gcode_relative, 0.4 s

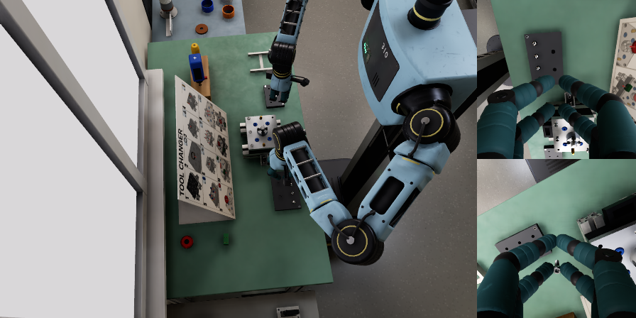R 299 -168 961, -4 4 -100, 41 91 1, 0, tips 19 -6 131, 19 7 131, -19 12 131, -19 -11 131. L 341 146 1034, 0 1 -100, 100 -7 0, 3, tips 19 10 131, 19 -10 131, -19 -9 131, -19 10 131. Base. Camera 482 577 2106, -1 -41 -91, -100 8 -2

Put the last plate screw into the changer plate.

T1 G91 G1 X11.0 Y44.5 Z-7.0
T2 G91 G1 X0.2 Y0.3 Z-0.1
